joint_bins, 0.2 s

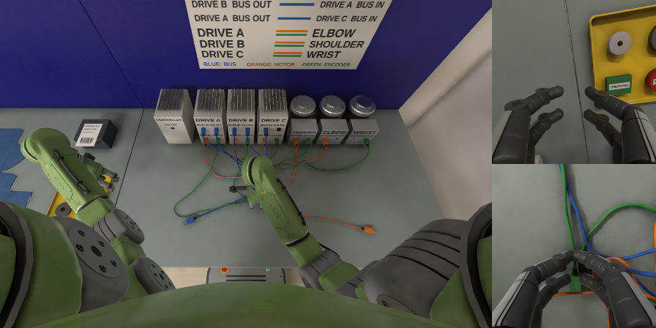R joints -31 -9 12 100 132 130 158, 363 -36 859, 1 -2 -100, 100 8 0, 0, tips 18 -5 147, 18 5 146, -18 14 146, -18 -12 145. L joints 45 -9 61 50 46 -127 -100, 395 501 942, 2 -1 -100, 18 98 -1, 28, tips 19 22 146, 18 -22 146, -18 -23 147, -18 22 146. Torso joints 822. Base. Head 0 62. Camera 97 2 1650, 47 0 -88, 0 -100 0

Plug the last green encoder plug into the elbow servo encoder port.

128 128 128 128 128 128 128 0 128 127 129 128 129 130 128 128 128 128 128 129 128 128 128 128 128 128 128 56 128 128 128 128 128 128 128 128 128 128 128 128 128 128 128 128 128 128
